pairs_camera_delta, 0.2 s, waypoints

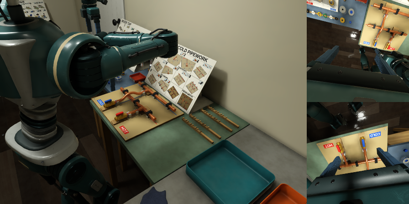R -222 -91 1005, -1 82 58, -57 -47 67, 110. L -298 -351 1049, 0 82 58, 57 48 -67, 110. Base. Camera 683, 1 -82 -58

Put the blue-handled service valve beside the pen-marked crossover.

R: position x=+1 y=-5 z=-6 rotation rx=-0.3 ry=+0.0 rz=+0.0 | L: position x=+0 y=+0 z=+0 grip=+1 | base forward=+0 left=+0 turn_left=+0.0
